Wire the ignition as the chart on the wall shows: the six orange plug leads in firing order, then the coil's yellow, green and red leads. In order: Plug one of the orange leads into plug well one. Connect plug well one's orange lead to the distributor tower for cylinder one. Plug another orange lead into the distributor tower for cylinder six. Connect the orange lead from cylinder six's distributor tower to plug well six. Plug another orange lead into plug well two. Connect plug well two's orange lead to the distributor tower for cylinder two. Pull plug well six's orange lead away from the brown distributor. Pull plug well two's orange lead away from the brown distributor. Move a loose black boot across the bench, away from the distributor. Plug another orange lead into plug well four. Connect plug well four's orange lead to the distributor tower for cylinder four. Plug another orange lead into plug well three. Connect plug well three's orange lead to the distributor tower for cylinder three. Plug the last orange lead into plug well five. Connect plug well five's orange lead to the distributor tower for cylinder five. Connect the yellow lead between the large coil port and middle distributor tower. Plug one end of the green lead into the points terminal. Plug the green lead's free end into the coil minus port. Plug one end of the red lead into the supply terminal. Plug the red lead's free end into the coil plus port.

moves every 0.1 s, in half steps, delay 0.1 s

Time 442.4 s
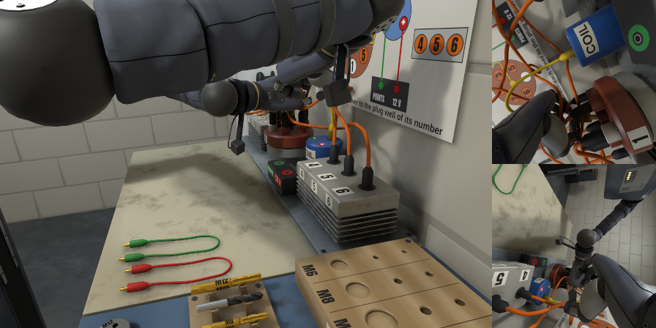C522 R521529389536565567412500547012t517528606i517566608m506544574r490540566l479539560e459504311 L522541445535520591406510534000t516460605i519446608m506454563r490457556l478458551e436525474

hold
L494516501499502506500
L492516500494502509500
L490516500494502511500
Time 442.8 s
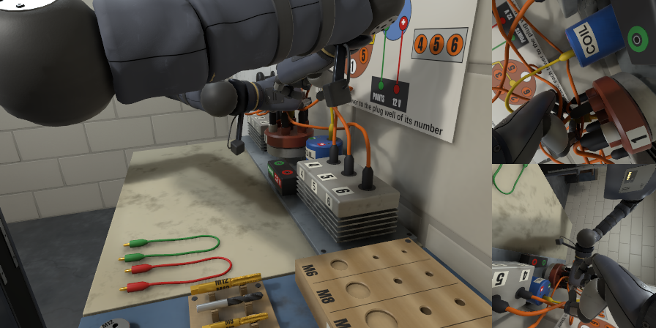C522 R521529389536565567412500547012t517528606i517566608m506544574r490540566l479539560e459504311 L522541445535523591406509534000t516460605i519446608m506454563r490457556l478458551e436525474

L485516501494500511500
L485518501493500513500
L486518499493500513500
L486520499491502512500
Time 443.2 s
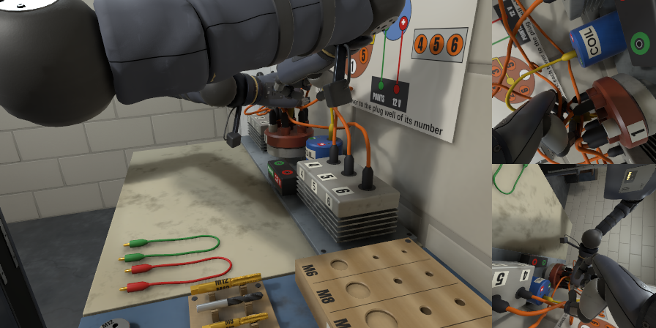C522 R521529389536565567412500547012t517528606i517566608m506544574r490540566l479539560e459504311 L521541445533530590406505533000t516460605i519445608m506454563r490457556l478458551e436525475

L486520499491502512500
L485522501493500513500
L485522501493500513500
L489518502496502509500
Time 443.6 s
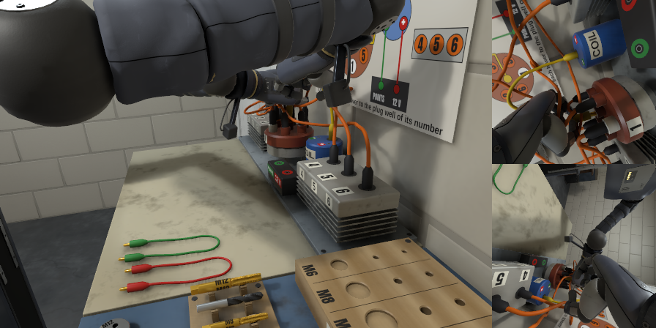C522 R521529389536565567412500547012t517528606i517566608m506544574r490540566l479539560e459504311 L519543445530539587405501532000t515460605i519445608m506454562r490457556l478458551e436526476

hold
hold
hold
hold
